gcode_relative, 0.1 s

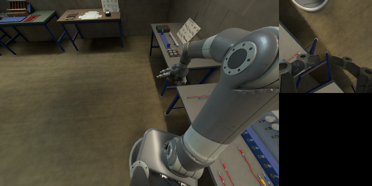R 557 75 1120, 1 5 -100, 22 97 5, 23, tips 0 -25 157, 30 124 157, 0 22 160, -30 125 157. Base. Head 18 56. Camera 8 179 1698, 52 17 -83, 31 -95 0

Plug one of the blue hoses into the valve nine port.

G91 G1 X0.0 Y0.0 Z0.0 A0.0 B0.0 C0.0 S22.7
M100 (base) 25.2 0.0 0.0
